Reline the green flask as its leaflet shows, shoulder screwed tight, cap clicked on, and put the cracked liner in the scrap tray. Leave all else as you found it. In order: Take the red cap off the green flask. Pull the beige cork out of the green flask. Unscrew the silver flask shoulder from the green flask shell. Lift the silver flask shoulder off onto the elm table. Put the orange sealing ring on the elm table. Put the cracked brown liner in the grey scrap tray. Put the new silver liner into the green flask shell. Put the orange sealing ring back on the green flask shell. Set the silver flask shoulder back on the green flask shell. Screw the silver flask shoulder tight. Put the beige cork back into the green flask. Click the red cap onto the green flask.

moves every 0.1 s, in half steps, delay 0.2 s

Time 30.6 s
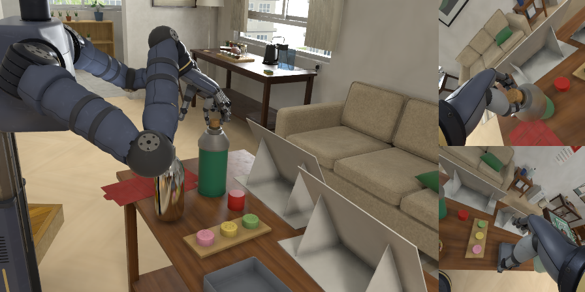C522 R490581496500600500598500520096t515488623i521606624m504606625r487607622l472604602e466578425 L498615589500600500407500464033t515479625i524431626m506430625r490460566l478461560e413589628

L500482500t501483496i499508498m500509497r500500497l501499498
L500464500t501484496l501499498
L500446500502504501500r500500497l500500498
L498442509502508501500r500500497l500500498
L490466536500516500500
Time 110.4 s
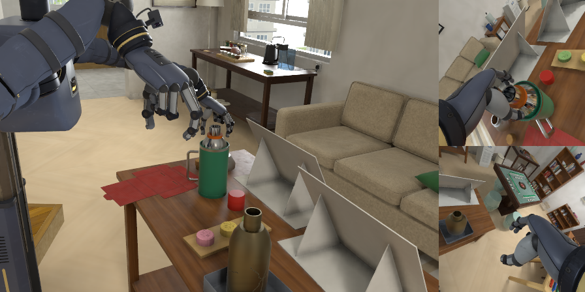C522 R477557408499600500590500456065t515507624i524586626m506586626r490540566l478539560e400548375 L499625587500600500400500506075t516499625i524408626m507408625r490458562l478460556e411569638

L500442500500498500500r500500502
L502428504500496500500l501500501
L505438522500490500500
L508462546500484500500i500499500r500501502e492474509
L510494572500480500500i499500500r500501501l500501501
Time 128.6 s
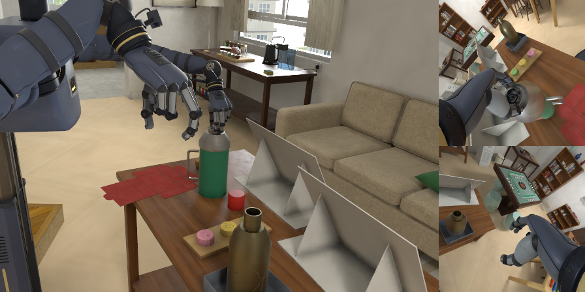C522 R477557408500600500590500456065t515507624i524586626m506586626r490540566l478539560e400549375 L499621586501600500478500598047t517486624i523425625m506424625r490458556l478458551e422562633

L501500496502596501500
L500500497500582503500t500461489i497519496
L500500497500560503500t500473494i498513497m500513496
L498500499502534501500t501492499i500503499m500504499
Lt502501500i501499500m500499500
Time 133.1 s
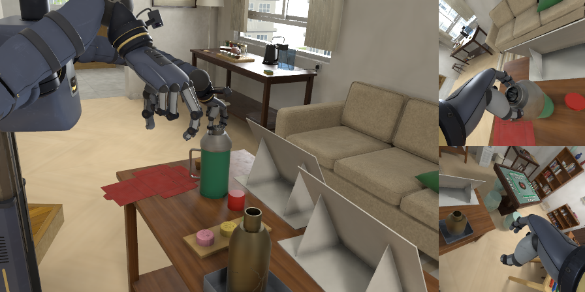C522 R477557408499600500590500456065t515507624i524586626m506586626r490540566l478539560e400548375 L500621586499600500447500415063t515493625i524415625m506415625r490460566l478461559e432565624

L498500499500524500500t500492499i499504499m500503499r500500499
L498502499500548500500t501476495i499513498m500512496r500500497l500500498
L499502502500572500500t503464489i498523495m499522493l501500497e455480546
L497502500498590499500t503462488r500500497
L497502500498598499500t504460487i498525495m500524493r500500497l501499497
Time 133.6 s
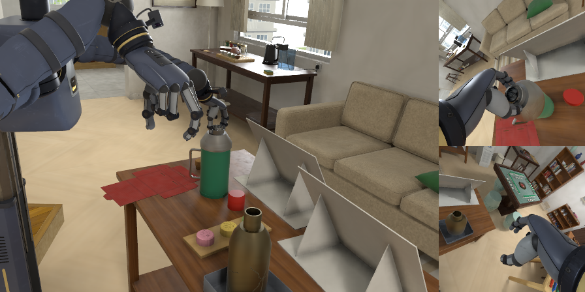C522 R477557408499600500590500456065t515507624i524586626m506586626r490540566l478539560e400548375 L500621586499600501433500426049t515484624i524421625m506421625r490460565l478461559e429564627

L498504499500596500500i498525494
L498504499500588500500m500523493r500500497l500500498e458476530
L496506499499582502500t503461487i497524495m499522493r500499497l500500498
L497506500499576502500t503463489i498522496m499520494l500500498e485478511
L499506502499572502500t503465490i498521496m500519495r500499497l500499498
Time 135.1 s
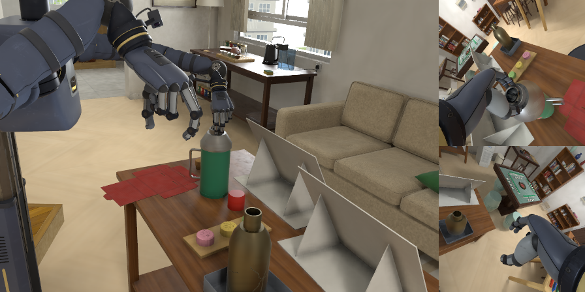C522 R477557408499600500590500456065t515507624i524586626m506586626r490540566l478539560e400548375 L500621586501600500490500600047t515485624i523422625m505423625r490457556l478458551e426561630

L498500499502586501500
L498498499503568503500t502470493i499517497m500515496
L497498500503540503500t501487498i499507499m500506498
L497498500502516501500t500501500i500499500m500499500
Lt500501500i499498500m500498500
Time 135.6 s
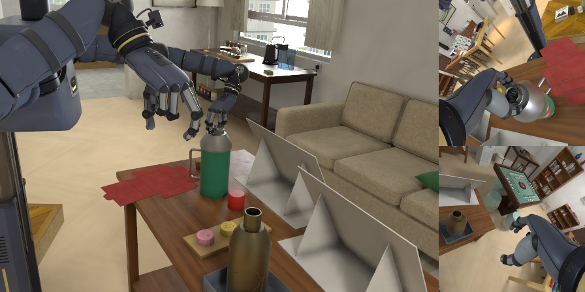C522 R478557408499600500590500456065t515507624i524586626m506586626r490540566l478539560e400548375 L500621586501600499566500575047t515485624i524423625m506423625r490457556l478458551e443561611

Lt500502500i500497500m500497500
Lt500503500i500496500m500496500
Lt500509500i500490500m500490500r500500503l501502502
Lt500513500i500487500m500487500r500501504l501502503
Lt500509500r500502507l501502506
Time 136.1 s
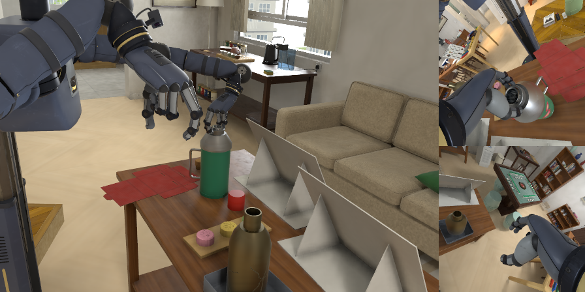C522 R477557408499600500590500456065t515507624i524586626m506586626r490540566l478539560e400548375 L500621586500600500571500570055t515489624i524419625m506420625r490457556l478458551e444561609

hold
L500500500500498500500i500499500r500500503l500501503
L500500500500480500500t500499500r500500502l500500502
L500500500500454500500r500500502l500500502e473500543
L497502503500430500500
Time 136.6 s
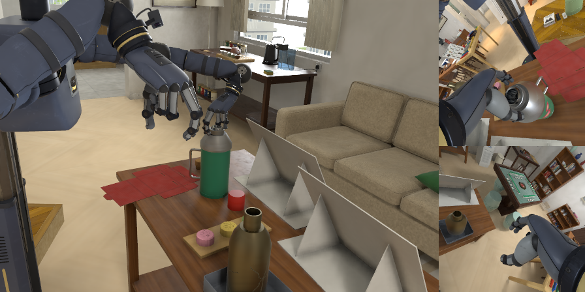C522 R477557408499600500590500456065t515507624i524586626m506586626r490540566l478539560e400548375 L500621586500600500571500571079t515501624i524407625m506407625r490459563l479461557e444561609

L497502503498412499500r500500502
L497500503498402499500e421500585
L499498502498398499500
L500498500498400499500
L501500498498402499500e433480553
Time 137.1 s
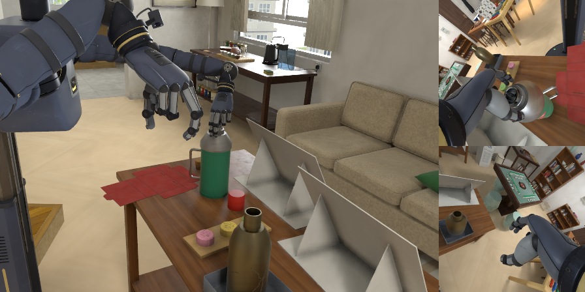C522 R477557408499600500590500456065t515507624i524586626m506586626r490540566l478539560e400548375 L500621586500600501512499599078t515500624i524407625m506407625r490459566l479461559e431561626

L500500497498412499500e450462539
L498498499498426499500
L498498499498434499500
L498500499498436499500
L500500500500436500500e489496506
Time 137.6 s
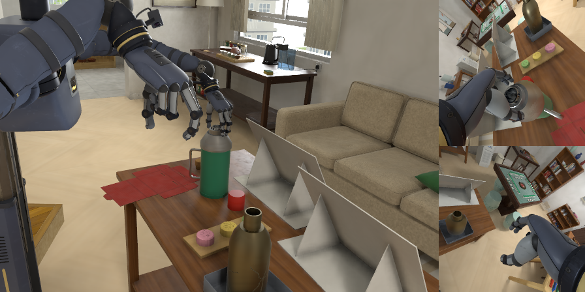C522 R477557408499600500590500456065t515507624i524586626m506586626r490540566l478539560e400548375 L500621586500600501438499578078t515500624i524407625m506407625r490459566l479461559e416555638

L501500498500436500500e493524502
L500502500500428500500e494552498
L502500501500416500500e506566487
L502500501500406500500
L502500501501400498500
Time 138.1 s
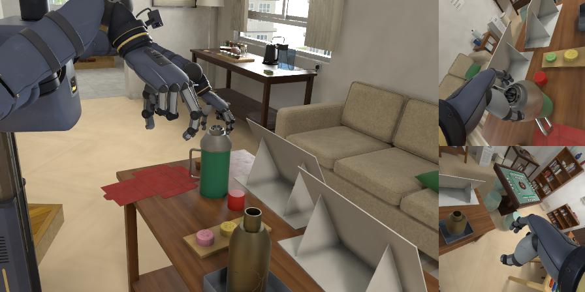C522 R477557408499600500590500456065t515507624i524586626m506586626r490540566l478539560e400548375 L499621586499600500402499522078t515500624i524407625m506407625r490459566l479461559e413558640

L503500500501406498500
L501500498502424501500
L500500500502446501500
L500500500502474501500
hold
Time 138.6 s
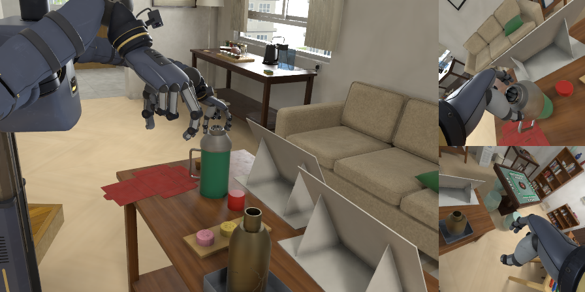C522 R477557408499600500590500456065t515507624i524586626m506586626r490540566l478539560e400548375 L500621586500600500418500442078t515500624i524407625m506407625r490459566l479461559e423568631

hold
hold
hold
L502498501t500497500i500503500m500503500
L503496503t500489500i500511500m500512500
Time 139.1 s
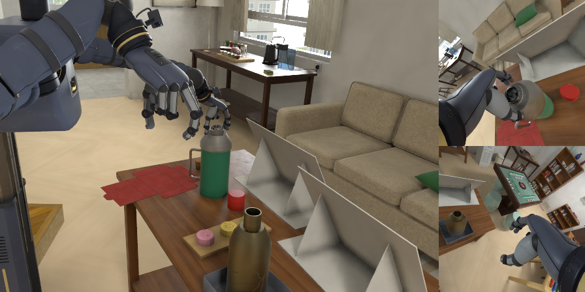C522 R477557408499600500590500456065t515507624i524586626m506586626r490540566l478539560e400548375 L500621586500600500426500433078t515500624i524407625m506407625r490459566l479461559e426569629

Lt500489500i500512500m500512500
L500502500t500489500i500511500m500512500
Lt500490500i500512500m500511500
L500502500500504500500t500490500i500505500m500505500
L500500500500524500500t501495499m500503499
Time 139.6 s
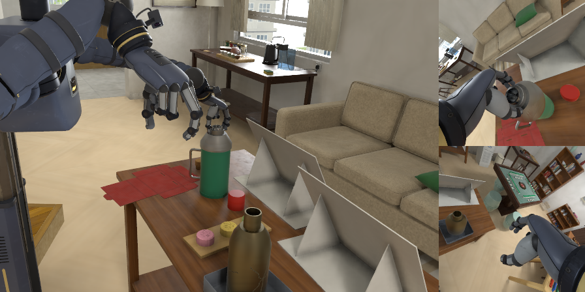C522 R477557408499600500590500456065t515507624i524586626m506586626r490540566l478539560e400548375 L500621586500600500425500433054t515489625i524419626m506419625r490459566l479461559e426568629

L498502499500548500500t502478496i499510498m500510497r500500497l500500498
L498504499500572500500t504464490i498518496m500518494l501500497e457480537
L498504499500590500500t504459487i498521495m500520493r500500497
L500504500498594499500t504458487i498524495m500523493r500500497l501499497
L500504500497592500500i498524494e464476527
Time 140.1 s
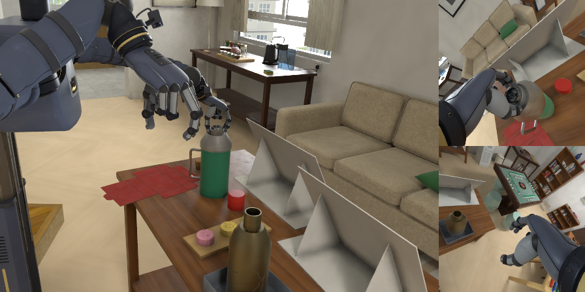C522 R477557408499600500590500456065t515507624i524586626m506586626r490540566l478539560e400548375 L500621586500600501408500462048t515485624i524422625m506423625r490459564l479461557e420566634

L500504500499584502500t504458486r500500497l500500498
L499506502500574500500t504460487i498522495m499521493r500500497l500500498
L499506502498570499500t504463489i498520496m499519494l500500498
L499506502499570502500t503465490i498519496m499518495r499499497l500499498
L499506502499572502500t503467491i497518496m499517495e522506487
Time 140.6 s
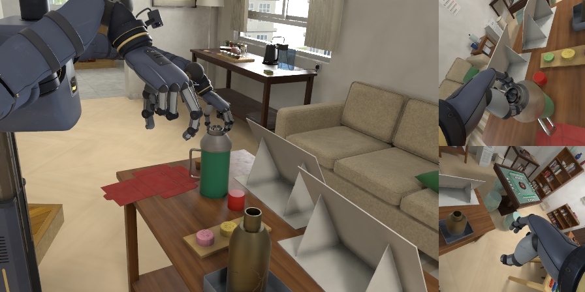C522 R477557408499600500590500456065t515507624i524586626m506586626r490540566l478539560e400548375 L500621586500600501409500541047t515485624i524423625m507423625r491459560l479460554e412561640

L499506502499570502500t503469492i497517496m500516495l500499499
L499506502500564500500i498517497m500516496r500499499l500499499e531508479
L499508502500558500500
L500512503500548503500t502467492i498518497r500499499
L500516506500540503500i498519496m500517495r500499499
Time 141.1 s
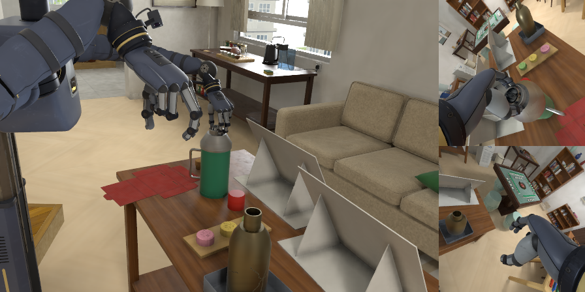C522 R477557408499600500590500456065t515507624i524586626m506586626r490540566l478539560e400548375 L500621586501600500451500587047t516485624i524423625m506423625r490458557l478459551e418562636

L500522506500538503500
L502526507500538503500
L503530508500538503500t500466491
L503534508503540503500t502465491m499518495
L503536508503540503500t501464490i498520496m499519494
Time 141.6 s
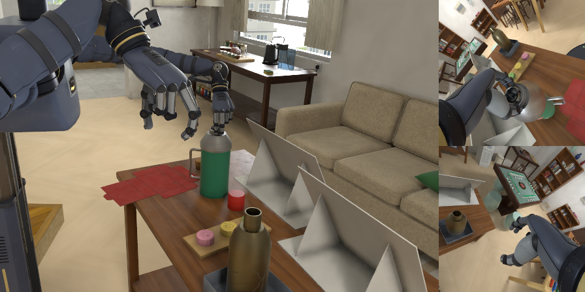C522 R477557408500600500590500456065t515507624i524586626m506586626r490540566l478539560e400548375 L501622586501600499485501599047t516485624i524423625m506423625r490457556l478459551e426564629

L505536510502538504500t501462489i498521496
L502536510502538504500m500520494
L502536510503538503500t500461488i497522495e531500464
L502536510503538503500
L502536510503540503500
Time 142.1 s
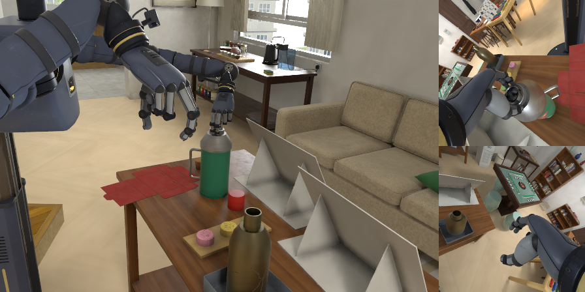C522 R476557407500600500590500456065t515507624i524586626m506586626r490540566l478539560e400548375 L501622586501600499524501597047t519485624i524422625m506424625r490457556l478459551e435565621

L499536510503540503500
L499536510503536503500
L501536511503526503500t498462488i499524495
L501536511503518503500
L500536513503514503500
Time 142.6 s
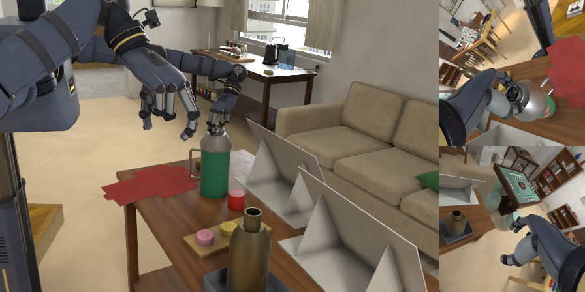C522 R476557407500600500590500456065t515507624i524586626m506586626r490540566l478539560e400548375 L501622586501600499555501583046t523484624i523421625m505424625r490457556l478459551e442563611

L500536513502514501500
L500536513502516501500
L499536510503516503500
L499536510503516503500t494463489m500518494
L499536510503516503500
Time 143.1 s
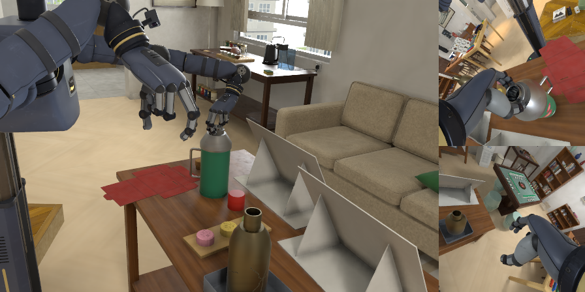C522 R476557407500600500590500456065t515507624i524586626m506586626r490540566l478539560e400548375 L501622586501600498565500576046t526484624i523421625m505425625r490457556l478459551e445563607

L499536510502516501500
L499536510502516501500t492464490i500523496
L499536510502516501500
L501536508502514501500
hold
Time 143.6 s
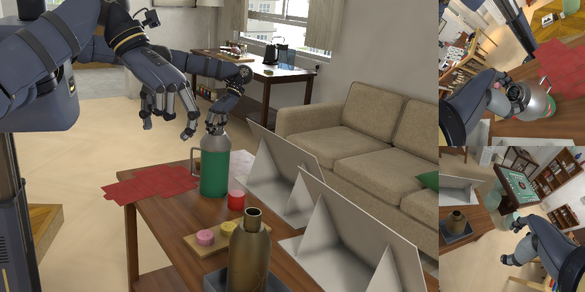C522 R476557407500600500590500456065t515507624i524586626m506586626r490540566l478539560e400548375 L501622586501600499574500568045t529484623i522421625m504426625r490457556l478459551e447562603

Lt490465491i500522496m501515495
hold
hold
L496518507502498501500t489466491
L493502505502492501500t493474495i500517498m501511497
L495498503502494501500t498491499i500505500m500504499
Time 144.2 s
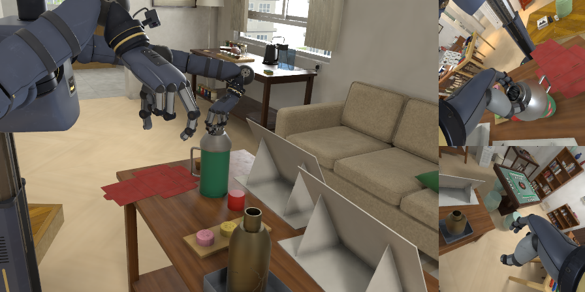C522 R476557407500600500590500456065t515507624i524586626m506586626r490540566l478539560e400548375 L501622586500600499577500564045t530483623i522421625m504427625r490457556l478459551e448562602

L494498500500498500500t503500500i499499500m500499500
Lt503501500i499498500m500499500
Lt503502500i499497500m500497500
Lt502502499i500495500m500496500
Lt494511500i500488500m501487500r500500503l500500503
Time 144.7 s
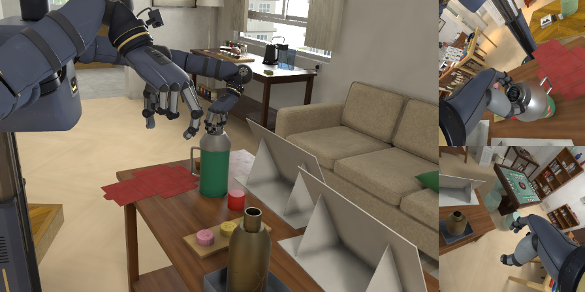C522 R477557408499600500590500456065t515507624i524586626m506586626r490540566l478539560e401548375 L500621586500600500573500568050t529487624i522419625m504425625r490457556l478459551e445562607

Lt488514500i501488500m501485500r500501504l500501503
Lt488509500i501494500r500502507l501502506
Lt492502500i501500500m501495500l500501503
L500498500t496499500r500500503l500500503
L502486501r500500502l500500502
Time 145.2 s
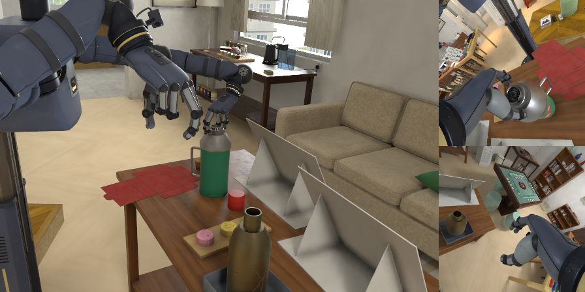C522 R477557408499600500590500456065t515507624i524586626m506586626r490540566l478539560e401548375 L500621586500600500574500568077t520500624i523406625m505409625r490459561l478460555e445562607

L502468501t498500500r500500502
L498450506500492500500e492472522
L493444518500482500500t499499500r500501501l500500501e480468538
L484456547500466500500
L474478576500452500500t500496500i500504500m500503500l501501501
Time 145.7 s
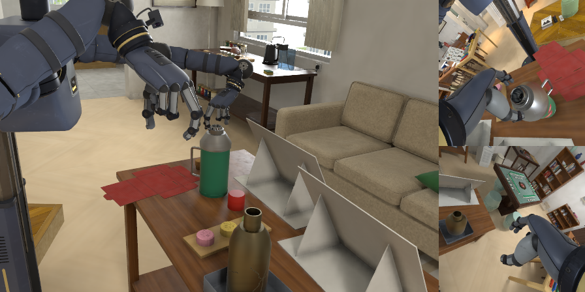C522 R478557408499600500590500456065t515507624i524586626m506586626r490540566l478539560e400548375 L500615587500600500572500569076t515499624i523408625m506408625r490459565l478460558e444559609

L472506594499446502500t500491501m500504500
L472526597497444500500t500496500
L473542590500442500500t500494500i500503500m500503500e427514564
L471552583500442500500t501484499i500508500m500508499r500499498l500499498
L471562573500444500500t500497500i500505500m500505500r500500501l500499500
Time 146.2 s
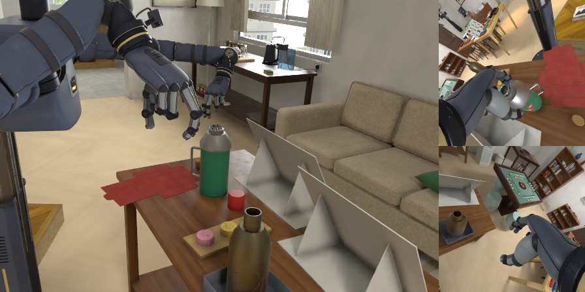C522 R477557408499600500590500456065t515507624i524586626m506586626r490540566l478539560e400548375 L494612606500600500536500593066t515493625i523412625m506411625r490460566l479461559e430559627

L474570567500444500500t500495500i500503500m500504500r499500500
L478580560500444500500t499506500m500500501r500500501l500500501
L478586553501444498500
L482590545501442498500e449524519
L486592538500442497500t500501500e457524513
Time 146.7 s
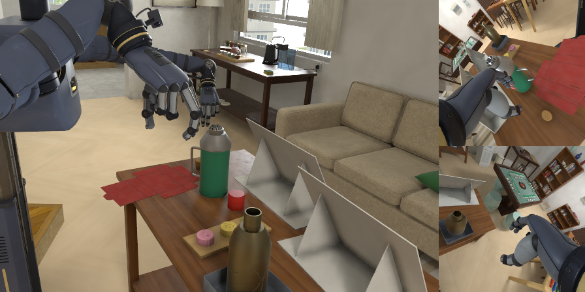C522 R477557408499600500590500456065t515507624i524586626m506586626r490540566l478539560e400548375 L487629626499600500483500599052t515485624i523418625m506418625r490460566l479460559e412565639

L488600529500444497500
L492604522500444500500
L497596513500448500500
L497582503501456498500
L498560499501468498500
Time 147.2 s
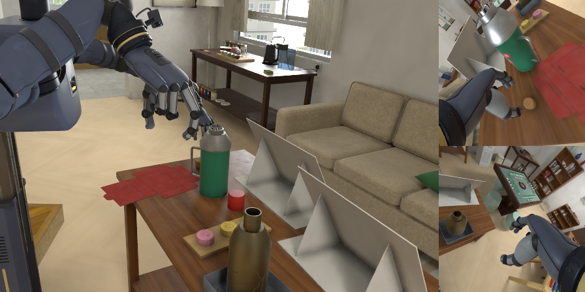C522 R477557408499600500590500456065t515507624i524586626m506586626r490540566l478539560e400548375 L483655636500600500434500575056t515489624i523418625m506417626r490460566l479460559e401574641

L500540497501478498500
L500520500501488498500
hold
hold
L503508500
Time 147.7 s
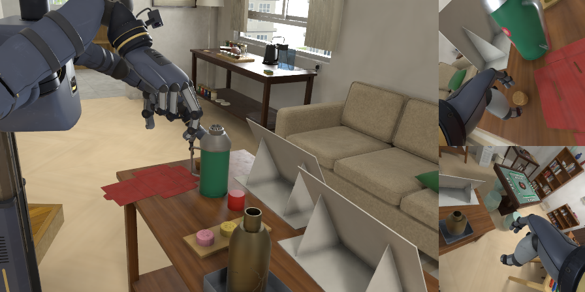C522 R477557408499600500590500456065t515507624i524586626m506586626r490540566l478539560e400548375 L483670637500600500416500554056t515489624i523418625m506417626r490460566l479460559e399580640

L504518501e515508492
L503528500
L503534500t500496500i500504500m500505500
L501530498t500488500i500512500m500512500
L499520502t500488500i500512500m500512500
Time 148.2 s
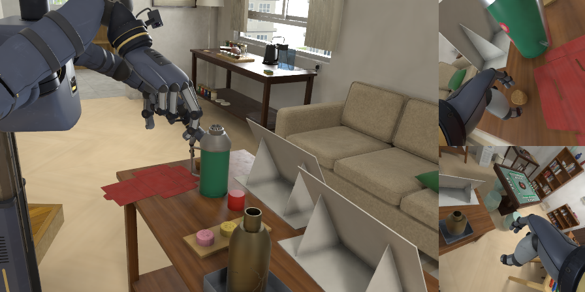C522 R477557408499600500590500456065t515507624i524586626m506586626r490540566l478539560e400548375 L483674637500600500416500554056t515489624i523418625m506417626r490460566l479460559e401582638

L500508503t500489500i500512500m500513500
Lt500491500i500505500m500506500
Lt500498499i500502499m500502499
Lt501489497i499505498m500505497r500500498l500500499
Lt502481494i499510497m500509495r500500497l500500497
